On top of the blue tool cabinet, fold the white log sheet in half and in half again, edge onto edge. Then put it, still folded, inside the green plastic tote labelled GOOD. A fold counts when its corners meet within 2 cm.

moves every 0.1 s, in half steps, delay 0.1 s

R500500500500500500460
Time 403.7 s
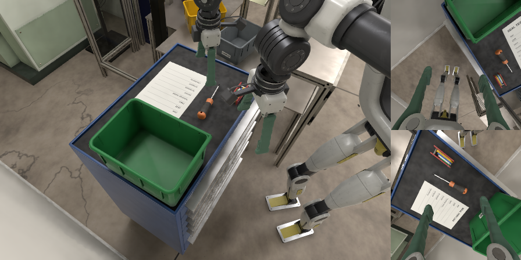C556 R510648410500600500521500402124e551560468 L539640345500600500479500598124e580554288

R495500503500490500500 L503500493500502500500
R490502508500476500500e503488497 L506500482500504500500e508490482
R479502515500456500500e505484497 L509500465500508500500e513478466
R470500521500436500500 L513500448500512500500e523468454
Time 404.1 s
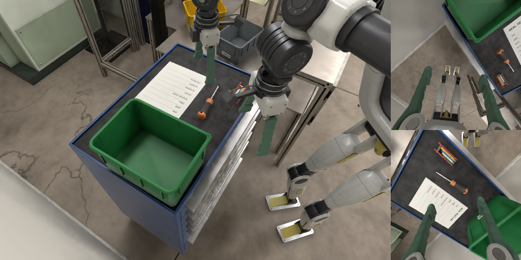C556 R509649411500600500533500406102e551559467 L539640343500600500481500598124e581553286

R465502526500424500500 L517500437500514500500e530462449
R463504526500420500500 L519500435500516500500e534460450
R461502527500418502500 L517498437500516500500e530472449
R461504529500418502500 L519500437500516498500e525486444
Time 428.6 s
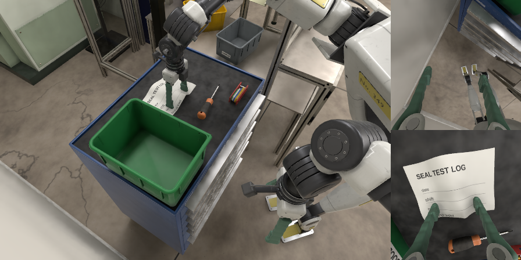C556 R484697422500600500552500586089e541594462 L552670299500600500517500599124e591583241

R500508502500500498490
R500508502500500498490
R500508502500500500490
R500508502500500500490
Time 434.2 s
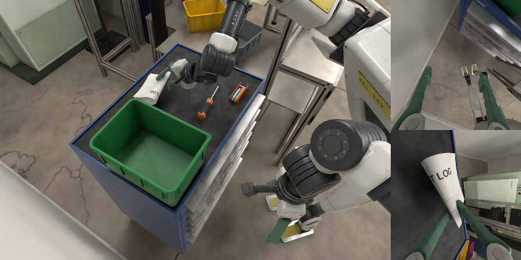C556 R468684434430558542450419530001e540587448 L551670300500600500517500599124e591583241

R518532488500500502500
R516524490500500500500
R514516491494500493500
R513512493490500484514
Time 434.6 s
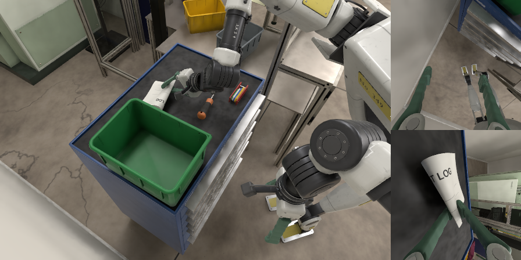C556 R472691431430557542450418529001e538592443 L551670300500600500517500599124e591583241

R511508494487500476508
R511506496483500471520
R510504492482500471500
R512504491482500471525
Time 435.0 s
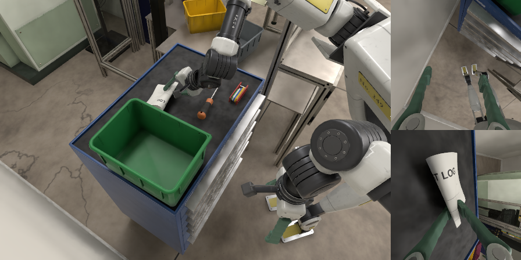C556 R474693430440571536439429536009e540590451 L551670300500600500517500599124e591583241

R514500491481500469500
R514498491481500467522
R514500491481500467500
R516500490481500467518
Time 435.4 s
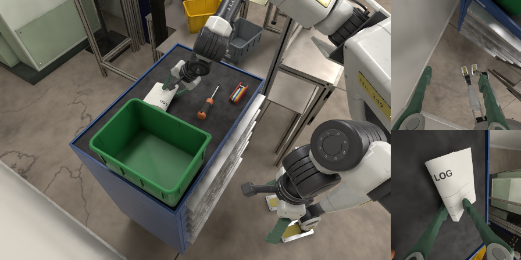C556 R477693428457587526426450544042e542589460 L551670300500600500517500599124e591583241

R517500492480500465500
R515498493480500465500
R509498496481500467500
R505496495481502469500
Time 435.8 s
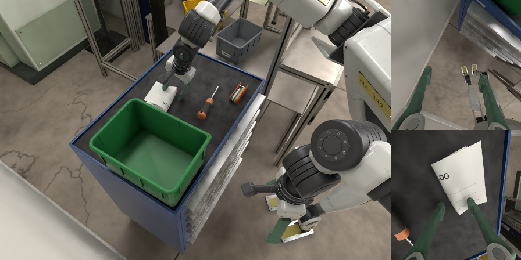C556 R481693426480597513416476550060e543590464 L551670300500600500517500599124e591583241

R499496494482514475500
R496496491486528483500
R494496491489534486500
R492496491491534488500
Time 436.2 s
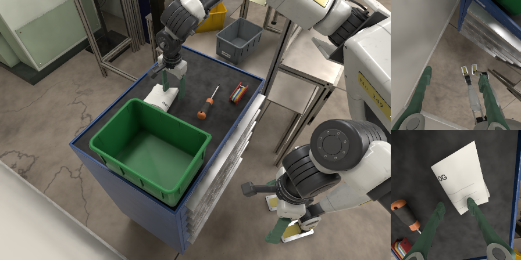C556 R481692424499600501420499560060e541594462 L551670300500600500517500599124e591583241

R492496493489534488500
R492496493488536490500
R490498494488536490500
R491496496488534490500
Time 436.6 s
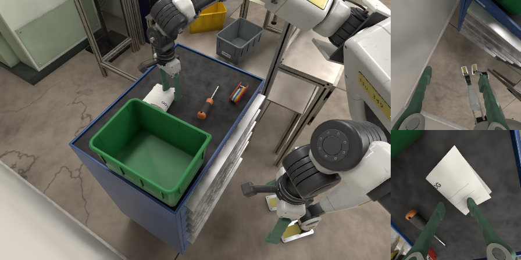C556 R479691423507599492438511578060e539597460 L551670299500600500517500599124e591583241

R490496494486534491500
R489496496484534493500
R489496496485534495500
R489496498485534495500e510504535
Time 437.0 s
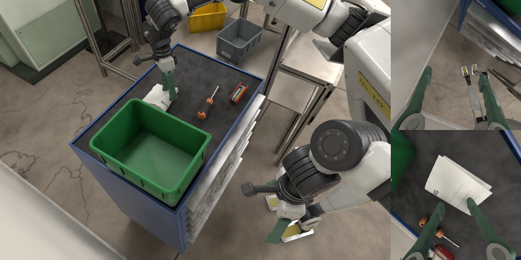C556 R477690421509597480461523589060e538601461 L551670299500600500517500599124e591583241

R489496498483536496500
R489494498483536498500
R490496500483534498500
R488496501485534499500
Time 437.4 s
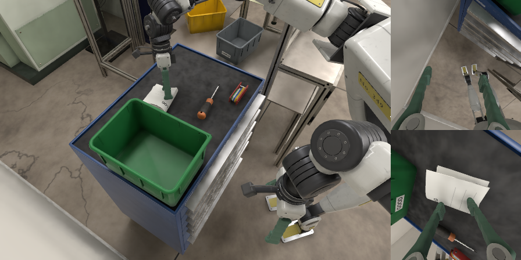C556 R475690421505594467486534593060e540604470 L551670299500600500517500599124e591583241

R488498503490534500500
R490498500496534501500
R490498500498534500500
R490500500500536500500
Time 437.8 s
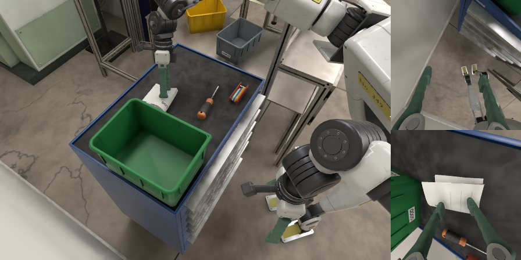C556 R472689421496591460509541591060e544608480 L551670300500600500517500599124e591583241

R491500504500536500500
R491500504500534500500
R491500504500534500500
R490500502500534500500
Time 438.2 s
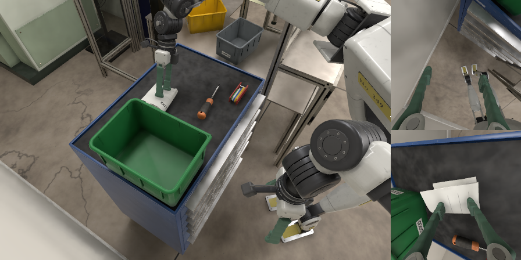C556 R470689422486591462532540586060e546610485 L551670300500600500517500599124e591583241

R491500504500534502500
R491500506500532502500
R495500505500520500500
hold
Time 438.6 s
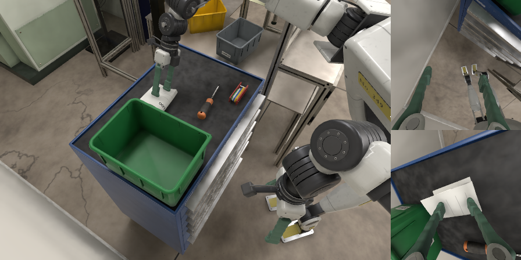C556 R468689423477591467552541575060e548612488 L551670300500600500517500599124e591583241

hold
R500500498500500500500
hold
R500500500
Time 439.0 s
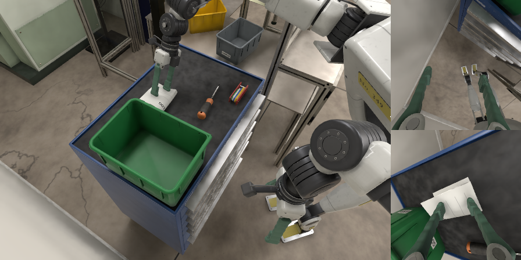C556 R468689423476591468555540573060e548612488 L551670300500600500517500599124e591583241

R500500500500498500500
R502502500500492500500
R506502499502484500500
R507502496504476499500e493488487
R507500494503470497500e489482478
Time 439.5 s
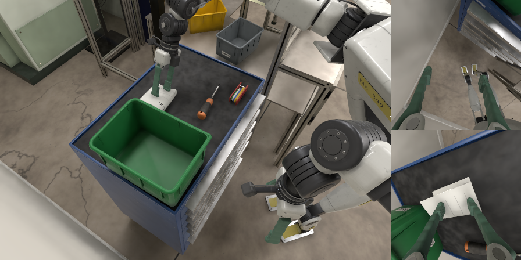C556 R469689423478592467550540577060e548612488 L551670300500600500517500599124e591583241

R507500496505468497500
R510504498505468497500
R509500494506468499500
R509504496508470498500
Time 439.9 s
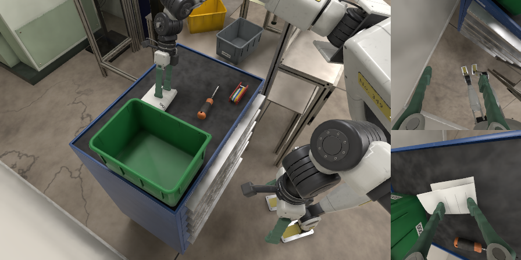C556 R470689422487593466532537587060e545609483 L551670300500600500517500599124e591583241

R505510497515480495500
R502516498525490493500
R499520496531496493500e473476420
R497520497532498495500e477470413
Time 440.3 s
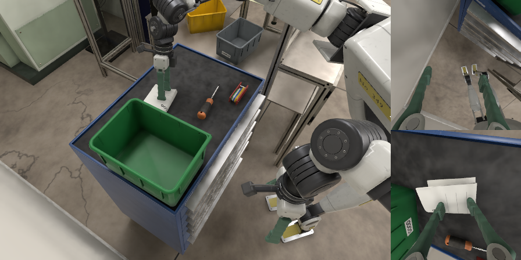C556 R472691421495597474519526595060e541606472 L551670300500600500517500599124e591583241

R498518498528496496500
R498516500522496497500
R496516501516496499500
R496516501510494498500
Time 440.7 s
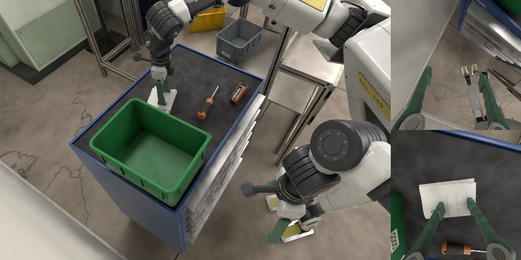C556 R471695421499600493517507598060e537602457 L551670299500600500517500599124e591583241

R496514501506494499500
R498510500
R498508500502498500500
R498508500500498500514
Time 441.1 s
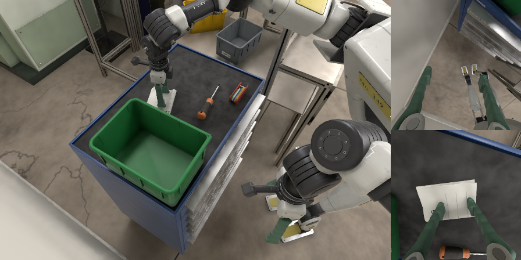C556 R471697421500600499514501599060e536603451 L552670299500600500517500599124e591583241

R499508494
R497508488498500500526
R497508486
R497508486500500500517
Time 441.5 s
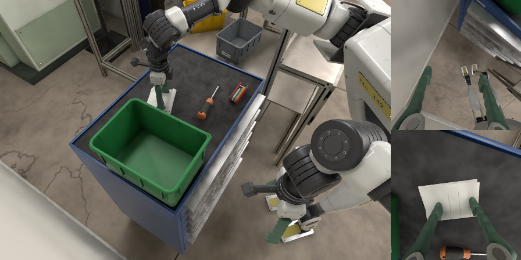C556 R470697419500600499513501599079e535603450 L552670300500600500517500599124e591583241

R499508486
R499506488
R498498492
R499488496500500500500
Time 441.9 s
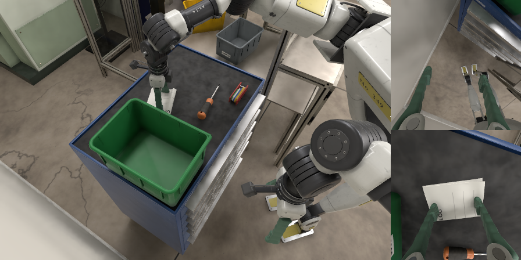C556 R470697417500600500513500599096e535603447 L552670300500600500517500599124e591583241

R500470500
R500454500e508466490
R500448500e509462486
R500450498e509466486
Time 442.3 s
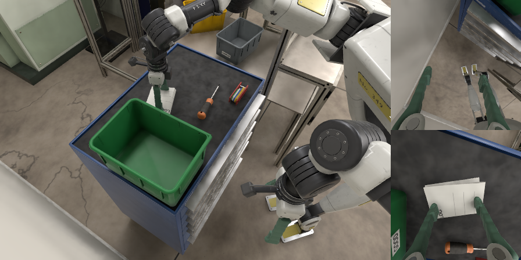C556 R470692417500600500513500599096e536600446 L551670300500600500517500599124e591583241

R500470500
hold
R500500502
hold
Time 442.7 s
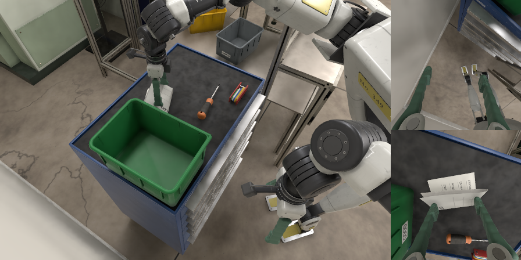C556 R470685416499600500513500599096e537595444 L551670299500600500517500599124e591583241

hold
R502504500500502498500
R504510499
R508518498502502500500
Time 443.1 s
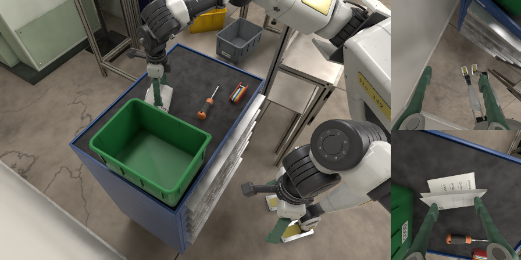C556 R470685416500600500513500599096e537595444 L552670300500600500517500599124e591583241

R514522497502504500500
R518522496500506500500
R518520498500506500500
R514518499498504500500
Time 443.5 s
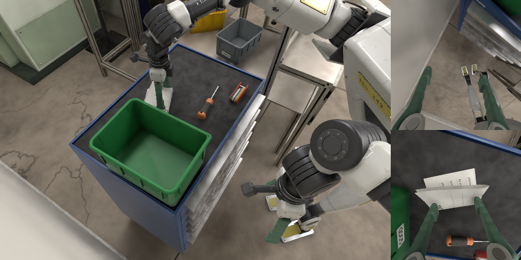C556 R473689416500600501516499599096e537597447 L551670300500600500517500599124e591583241

R510514500
R506506499500502500500
hold
hold
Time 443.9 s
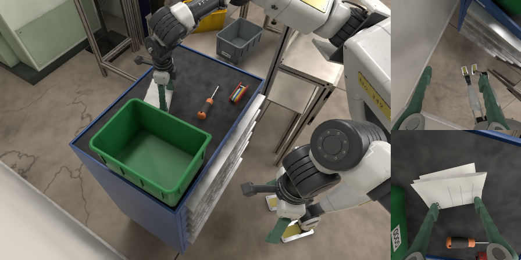C556 R475692416500600500518500598096e537598450 L551670300500600500517500599124e591583241

hold
R500508500
R500516500498500498500
R500518500
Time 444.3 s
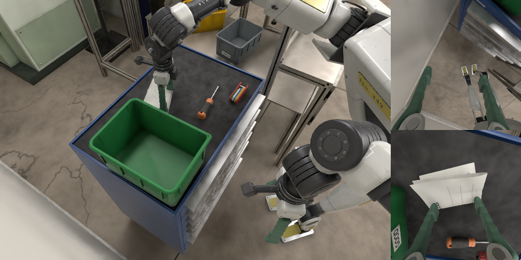C556 R475692416500600500519500598096e537598450 L551670300500600500517500599124e591583241

R498516500500498500500
R500514500500496500500
R502512500500494500500
R502510500500492500500
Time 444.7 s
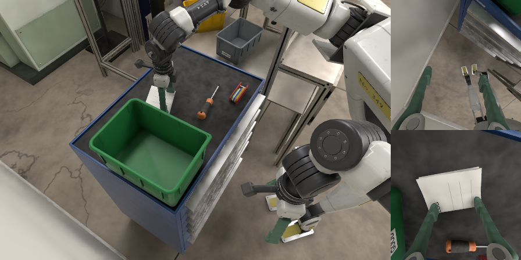C556 R475696416501600500517500598096e536600450 L551670300500600500517500599124e591583241

R500510500500492500500
R500510500
R500510500
hold
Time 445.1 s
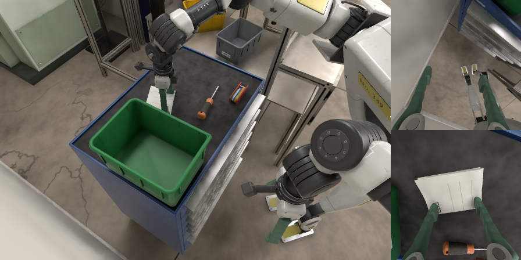C556 R475697416501600500513500599096e536600450 L552670300500600500517500599124e591583241

R498508500
R498498500
R500486500
R500470500
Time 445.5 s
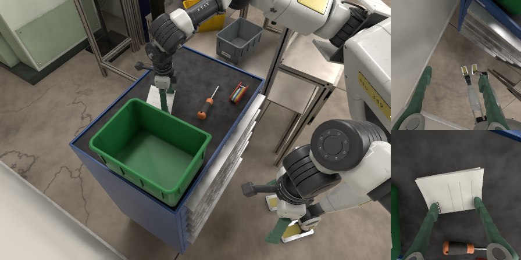C556 R475697416501600500513500599096e536600450 L551670300500600500517500599124e591584241

R500462502500500500490
R501468506500500500490
R503480514500500500460
R503492522500500500460
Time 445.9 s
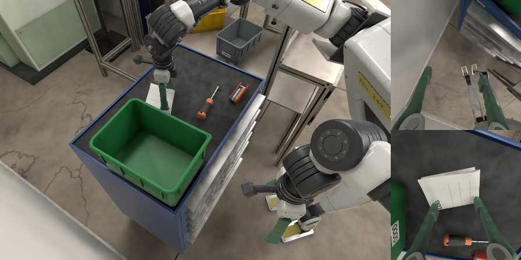C556 R475690416501600500513500599091e537597450 L552670299500600500517500599124e591583241

R502498526500502500460
R504500528500500500460
R504500528500500500460
R504502528500500500463
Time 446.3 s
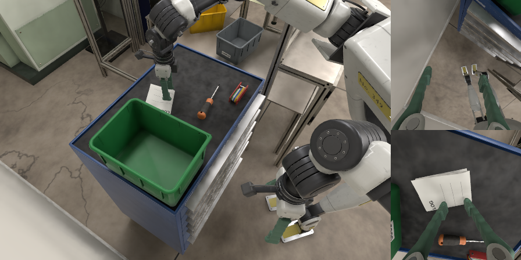C556 R476690422501600500513500599037e538596455 L551670300500600500517500599124e591583241

R504504526
R502502520
R503502514
hold
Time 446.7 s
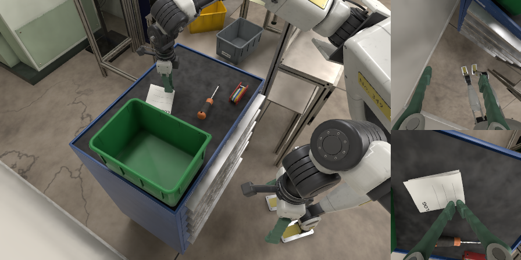C556 R477690427501600499513500599004e539596459 L551670300500600500517500599124e591583241

R500500502
hold
hold
R502508500
R504516501500498500500
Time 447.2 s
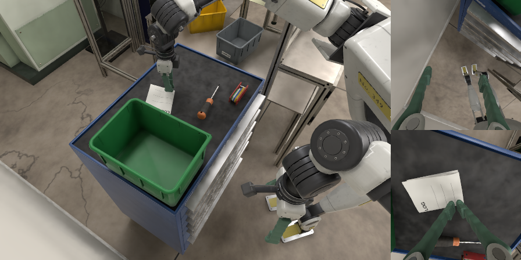C556 R477690427501600500513500599004e539596460 L551670300500600500517500599124e591583241

R508526500498496502500
R508530500498494502500
R506528501e500508508
R502522500e498506500
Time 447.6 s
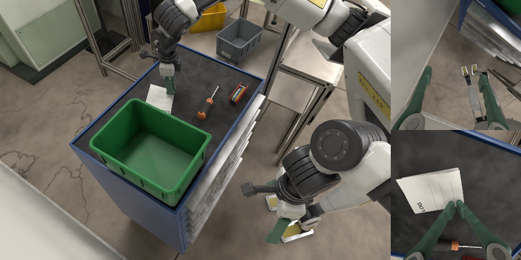C556 R478695427500600499510501599004e540598463 L551670300500600500517500599124e591583241

R502514498e498506502
R502510500500500500510e498506500
R499506496e500500498
R500506490500498500526
